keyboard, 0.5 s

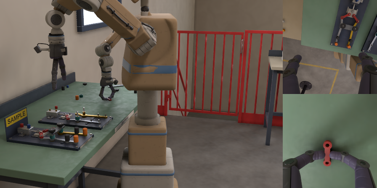R -206 611 2019, 0 100 0, -67 0 -75, 8, tips 0 -18 130, 0 7 130. L -315 320 1311, 0 100 0, 3 0 100, 126, tips 0 75 146, 0 -74 147. Base. Camera 1472, 0 27 96, 100 0 0

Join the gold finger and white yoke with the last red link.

R> a33 r43 s76 q19 x8
